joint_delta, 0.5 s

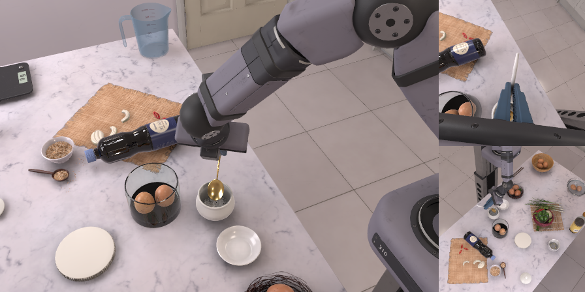R joints 42 33 110 -50 44 120, 278 -391 155, -30 -44 -84, -83 55 1, 6. Torso joints 910. Camera 520 163 809, -27 -63 -73, -92 40 0

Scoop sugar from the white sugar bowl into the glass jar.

R362614488327666786495
